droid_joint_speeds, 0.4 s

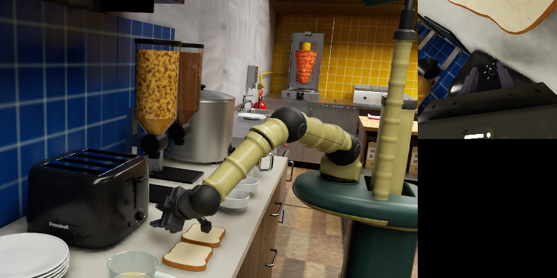R joints -66 68 -13 63 -55 68 70, 543 440 50, 73 -48 -48, 0 71 -71, 42. Torso joints 682. Camera 125 1449 500, 26 -94 -20, -96 -28 6

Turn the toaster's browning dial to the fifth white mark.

[0.03, 0.06, 0.00, -0.08, 0.00, 0.00, -0.03, 0.65, 0.000]
